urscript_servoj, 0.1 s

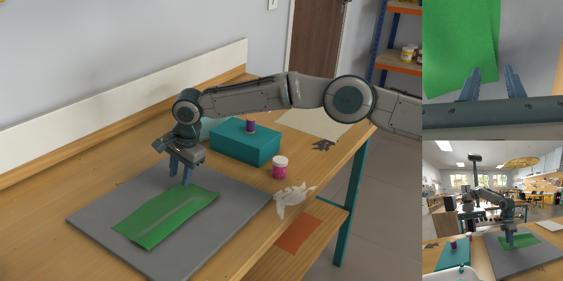R joints -13 73 20 35 -25 64 -62, 785 232 51, 20 -1 -98, 98 -1 20, 35. Torso joints 550. Camera 174 872 659, 54 -68 -49, -79 -62 0
servoj([-0.2318, 1.2691, 0.3477, 0.6058, -0.4423, 1.1229, -1.0893])
rq_move(174)
set_torso([0.550])

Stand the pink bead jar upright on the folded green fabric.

servoj([-0.2363, 1.2625, 0.3271, 0.6122, -0.4649, 1.0448, -1.0728])
rq_move(168)
